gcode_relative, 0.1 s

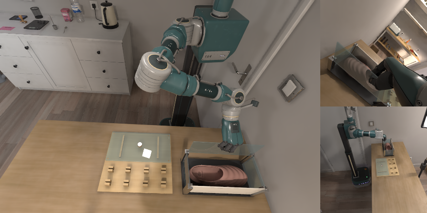R 507 -19 211, 5 -1 -100, 100 -2 5, 0, tips 16 41 124, 22 54 127, 5 52 125, -12 50 122, -27 49 109. Base. Camera 738 -377 802, -62 13 -77, 14 99 5

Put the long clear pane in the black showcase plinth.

G91 G1 X0.3 Y0.2 Z-14.1
